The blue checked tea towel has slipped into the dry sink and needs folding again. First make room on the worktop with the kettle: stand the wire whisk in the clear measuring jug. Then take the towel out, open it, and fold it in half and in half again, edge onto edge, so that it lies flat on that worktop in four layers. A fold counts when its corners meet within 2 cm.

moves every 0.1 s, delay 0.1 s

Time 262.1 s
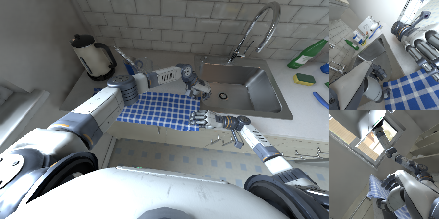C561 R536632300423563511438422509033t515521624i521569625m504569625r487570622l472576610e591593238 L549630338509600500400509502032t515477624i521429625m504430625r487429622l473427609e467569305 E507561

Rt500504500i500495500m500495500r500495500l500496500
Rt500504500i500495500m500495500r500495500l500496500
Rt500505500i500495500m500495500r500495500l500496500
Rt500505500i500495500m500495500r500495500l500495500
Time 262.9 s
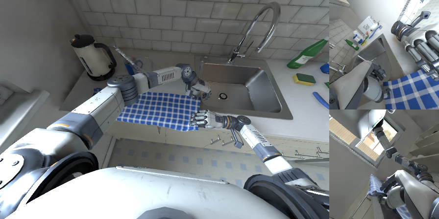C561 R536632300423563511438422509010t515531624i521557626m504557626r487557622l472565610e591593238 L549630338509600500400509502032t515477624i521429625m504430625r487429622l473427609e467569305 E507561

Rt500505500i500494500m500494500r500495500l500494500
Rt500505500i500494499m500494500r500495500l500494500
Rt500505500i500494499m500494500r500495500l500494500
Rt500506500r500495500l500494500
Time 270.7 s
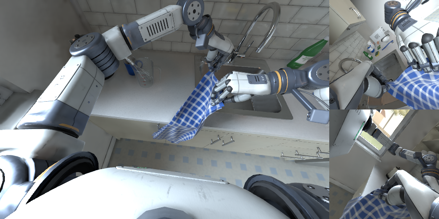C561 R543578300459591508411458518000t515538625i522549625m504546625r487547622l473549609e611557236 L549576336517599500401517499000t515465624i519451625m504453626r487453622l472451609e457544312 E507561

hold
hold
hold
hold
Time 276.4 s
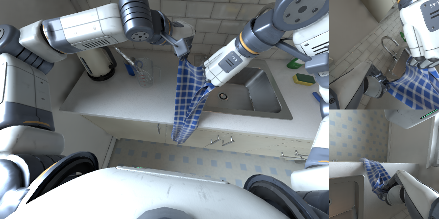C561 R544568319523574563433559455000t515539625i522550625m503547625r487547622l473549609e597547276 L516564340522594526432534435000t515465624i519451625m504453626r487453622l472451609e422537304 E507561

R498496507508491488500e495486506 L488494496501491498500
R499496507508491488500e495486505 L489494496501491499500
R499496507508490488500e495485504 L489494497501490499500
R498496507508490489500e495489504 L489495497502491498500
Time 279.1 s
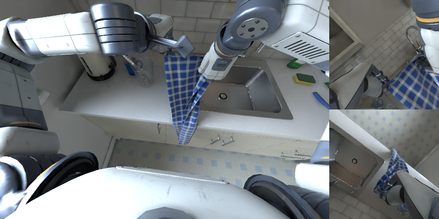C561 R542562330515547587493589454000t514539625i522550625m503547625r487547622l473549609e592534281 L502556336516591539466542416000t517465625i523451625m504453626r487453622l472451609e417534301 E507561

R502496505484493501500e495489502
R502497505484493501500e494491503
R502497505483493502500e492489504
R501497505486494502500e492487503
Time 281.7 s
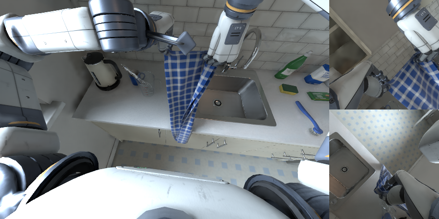C561 R542559333499577564501564423000t514539625i522549625m503547626r487547622l473549609e587523283 L502555336516591539466542416000t517465625i523451625m504453626r487453622l472451609e417532301 E507561

R500478500e500479500 L500478500e500478500
R501479500e500479500 L500479500e500478500
R501479500e501479499 L500479500e500479500
R500479500e500479500 L500479500e500480500
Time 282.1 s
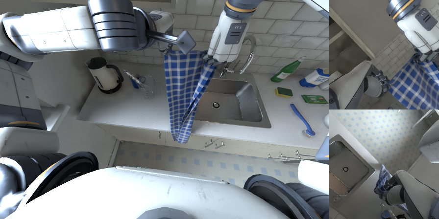C561 R542559333499577564501564423000t514539625i522549625m503547626r487547622l473549609e587524283 L502555336516591539466542416000t517465625i523451625m504453626r487453622l472451609e418533301 E507561

R500480500e500480500 L499480500e500480500
R500480500e500480500 L499480500e500479500
R500478500e500479499 L500479500e500478500
R500480500e501480499 L500480500e500480500
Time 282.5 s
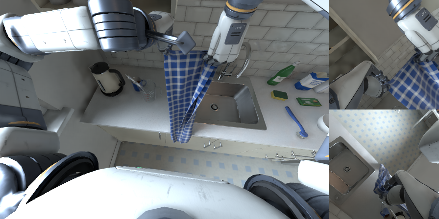C561 R542559333499577564501564423000t514539625i522549625m503547626r487547622l473549609e587523283 L502555336516591539466542416000t517465625i523451625m504453626r487453622l472451609e417531301 E507561

R501480500e501480500 L500480499e500480500
R501480500e501479500 L500480499e500479500
R500483500e501480499 L499482500e499480500
R500488500e501484500 L499487500e499485500
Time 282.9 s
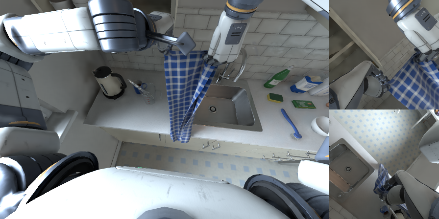C561 R542559333499577564501564423000t514539625i522549625m503547626r487547622l473549609e587524283 L502555336516591539466543416000t517465625i523451625m504453626r487453622l472451609e417533301 E507561

R500492500e501490500 L500492500e500490500
R500496500 L500497500
hold
hold
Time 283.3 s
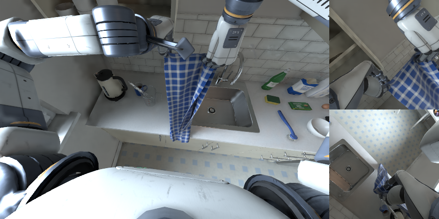C561 R542561333499577564501564423000t514539625i522549625m503547626r487547622l473549609e587525283 L502557336516591539466542416000t517465625i523451625m504453626r487453622l472451609e417534301 E507561

hold
hold
hold
hold
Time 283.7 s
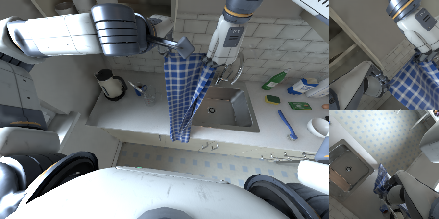C561 R542561333499577564501564423000t514539625i522549625m503547626r487547622l473549609e587525283 L502557336516591539466542416000t517465625i523451625m504453626r487453622l472451609e417534301 E507561

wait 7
R500491498501500500500 L499491498501499500500
R500482495503500500500e501487494 L499482495502499499500
R500474491504500500500e501480490 L499473491503499499500
R499468489504501500500e500475487 L499467489504498499500
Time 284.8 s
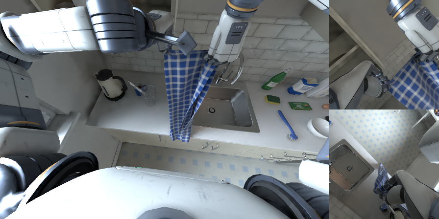C561 R542555331499575566501566425000t514539625i522549625m503547626r487547622l473549609e587520280 L501551334516590541467544417000t517465625i523451625m504453626r487453622l472451609e418530300 E507561

R499465489504501500500e499475487 L499465489505498498500
R499466490504500500500e498479488 L499466490505498498500
R499473492503500500500e498483489 L499473491504498499500
R499481495503500500500e498485490 L499481494503499499500
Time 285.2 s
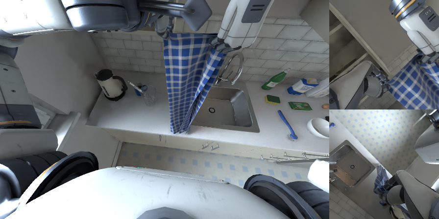C561 R542542328499571570501570429000t514539625i522549625m503547626r487547622l473549609e587512276 L501538331517586547470550419000t517465625i523451625m504453626r487453622l472451609e419524300 E507561

R500490498e499491494 L499490497
hold
hold
R500500500 L500500501
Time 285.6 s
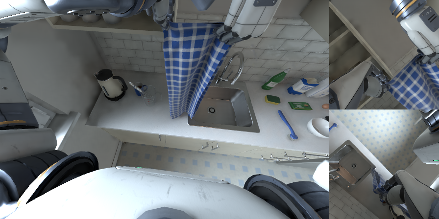C561 R541536326499569572501572431000t514539625i522549625m503547626r487547622l473549609e586508274 L501533329518585550472553420000t517465625i523451625m504453626r487453622l472451609e420521299 E507561

hold
hold
hold
hold
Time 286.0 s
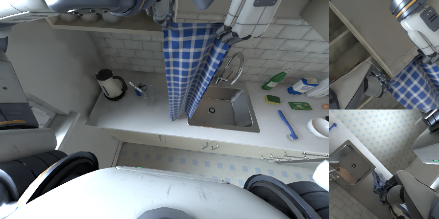C561 R541536326499569572501572431000t514539625i522549625m503547626r487547622l473549609e586508274 L501533329517585550472553420000t517465625i523451625m504453626r487453622l472451609e420521299 E507561

hold
hold
hold
hold
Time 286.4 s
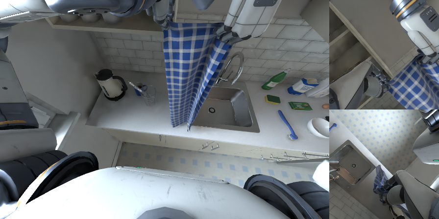C561 R541536326499569572501572431000t514539625i522549625m503547626r487547622l473549609e586508274 L501533329517585550472553420000t517465625i523451625m504453626r487453622l472451609e420521299 E507561

hold
hold
hold
hold
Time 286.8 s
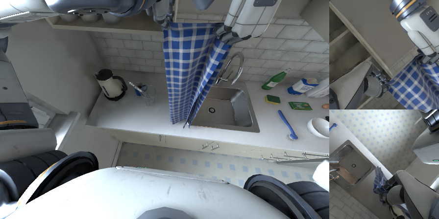C561 R541536326499569572501572431000t514539625i522549625m503547626r487547622l473549609e586508274 L501533329517585550472553420000t517465625i523451625m504453626r487453622l472451609e420521299 E507561

hold
hold
hold
hold
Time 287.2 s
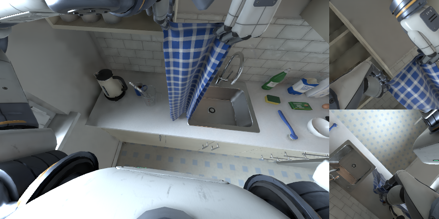C561 R541536326499569572501572431000t514539625i522549625m503547626r487547622l473549609e586508274 L501533329517585550472553420000t517465625i523451625m504453626r487453622l472451609e420521299 E507561

hold
hold
hold
hold
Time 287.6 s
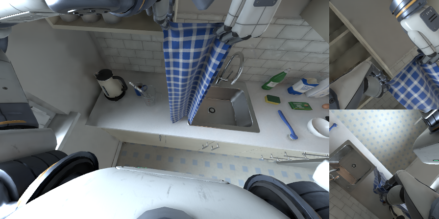C561 R541536326499569572501572431000t514539625i522549625m503547626r487547622l473549609e586508274 L501533329517585550472553420000t517465625i523451625m504453626r487453622l472451609e420521299 E507561

hold
hold
hold
hold
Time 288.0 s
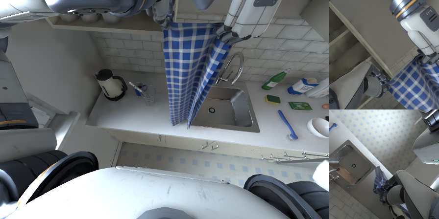C561 R541536326499569572501572431000t514539625i522549625m503547626r487547622l473549609e586508274 L501533329517585550472553420000t517465625i523451625m504453626r487453622l472451609e420521299 E507561

hold
hold
hold
hold
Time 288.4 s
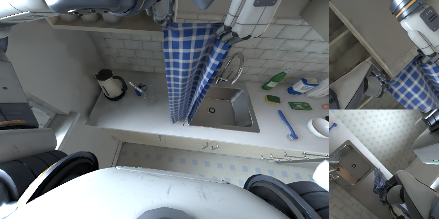C561 R541536326499569572501572431000t514539625i522549625m503547626r487547622l473549609e586508274 L501533329517585550472553420000t517465625i523451625m504453626r487453622l472451609e420521299 E507561

hold
hold
hold
hold
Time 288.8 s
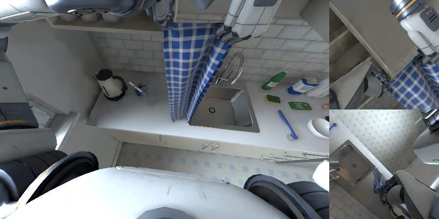C561 R541536326499569572501572431000t514539625i522549625m503547626r487547622l473549609e586508274 L501533329517585550472553420000t517465625i523451625m504453626r487453622l472451609e420521299 E507561

hold
hold
hold
hold
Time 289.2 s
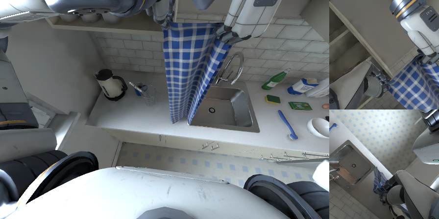C561 R541536326499569572501572431000t514539625i522549625m503547626r487547622l473549609e586508274 L501533329517585550472553420000t517465625i523451625m504453626r487453622l472451609e420521299 E507561

hold
hold
hold
hold
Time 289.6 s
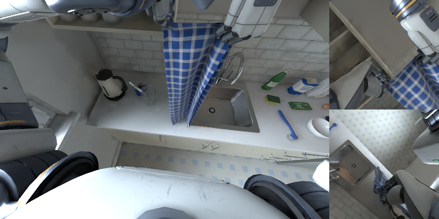C561 R541536326499569572501572431000t514539625i522549625m503547626r487547622l473549609e586508274 L501533329517585550472553420000t517465625i523451625m504453626r487453622l472451609e420521299 E507561

hold
hold
hold
hold
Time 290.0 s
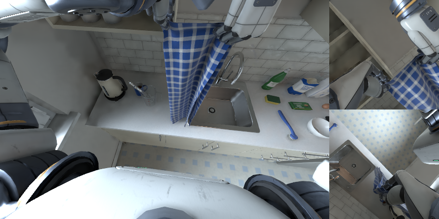C561 R541536326499569572501572431000t514539625i522549625m503547626r487547622l473549609e586508274 L501533329517585550472553420000t517465625i523451625m504453626r487453622l472451609e420521299 E507561

hold
hold
hold
hold
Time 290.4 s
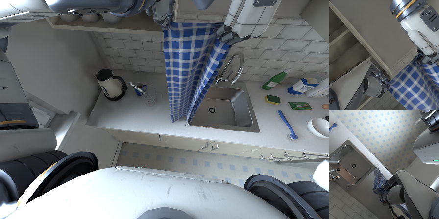C561 R541536326499569572501572431000t514539625i522549625m503547626r487547622l473549609e586508274 L501533329517585550472553420000t517465625i523451625m504453626r487453622l472451609e420521299 E507561

hold
hold
hold
hold
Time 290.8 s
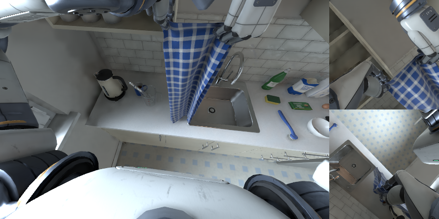C561 R541536326499569572501572431000t514539625i522549625m503547626r487547622l473549609e586508274 L501533329517585550472553420000t517465625i523451625m504453626r487453622l472451609e420521299 E507561

hold
hold
hold
hold
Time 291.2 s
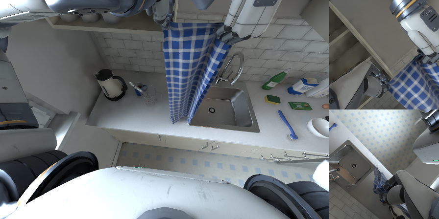C561 R541536326499569572501572431000t514539625i522549625m503547626r487547622l473549609e586508274 L501533329517585550472553420000t517465625i523451625m504453626r487453622l472451609e420521299 E507561

hold
hold
hold
hold
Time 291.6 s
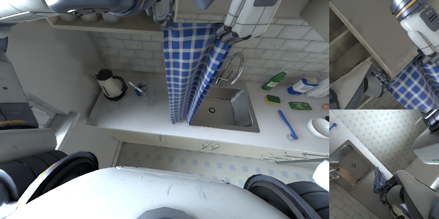C561 R541536326499569572501572431000t514539625i522549625m503547626r487547622l473549609e586508274 L501533329517585550472553420000t517465625i523451625m504453626r487453622l472451609e420521299 E507561

hold
hold
hold
hold
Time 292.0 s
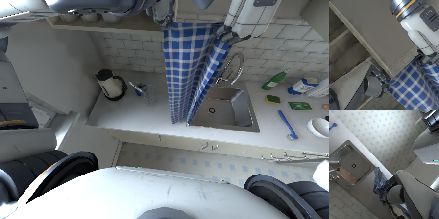C561 R541536326499569572501572431000t514539625i522549625m503547626r487547622l473549609e586508274 L501533329517585550472553420000t517465625i523451625m504453626r487453622l472451609e420521299 E507561

hold
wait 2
R500501500499497500500
R501503500499493500500
R501504501499491500500
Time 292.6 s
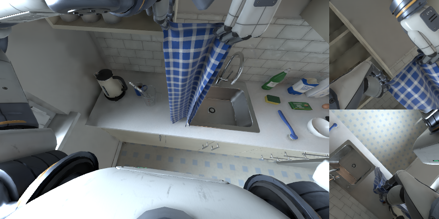C561 R541537326498570572502572430000t514539625i522549625m503547626r487547622l473549609e586508274 L501533329517585550472553420000t517465625i523451625m504453626r487453622l472451609e420521299 E507561

R501504501499491500500
R501504500498491500500t504528488
R501504500498491500500
R501504500499492500500
